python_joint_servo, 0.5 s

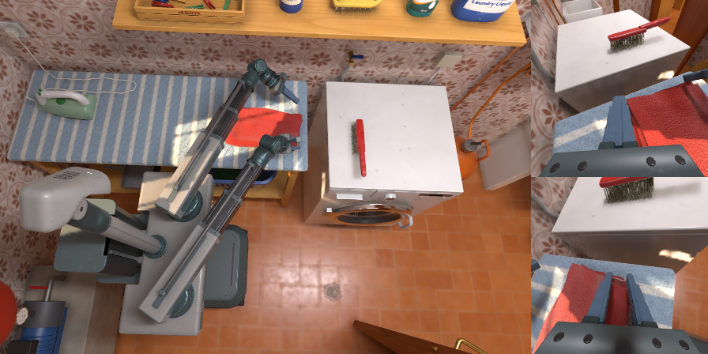R joints -60 120 125 -19 -53 -116, 504 480 62, 53 38 -75, 15 -92 -37, 26. L joints 65 111 110 52 -84 94, 494 676 96, 75 -25 -61, -31 -95 0, 0. Torso joints 593. Camera 348 -144 1400, 1 33 -95, 100 3 2
right.servo_j([-1.040, 0.120, 0.125, -0.340, -0.923, -2.021])
right.gripper.move(0.026)
left.servo_j([1.132, 0.111, 0.110, 0.913, -1.472, 1.644])
left.gripper.move(0.000)
torso.move(0.593)

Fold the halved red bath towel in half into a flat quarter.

right.servo_j([-0.993, 0.099, 0.104, -0.212, -0.804, -2.064])
left.servo_j([1.132, 0.111, 0.110, 0.914, -1.472, 1.644])
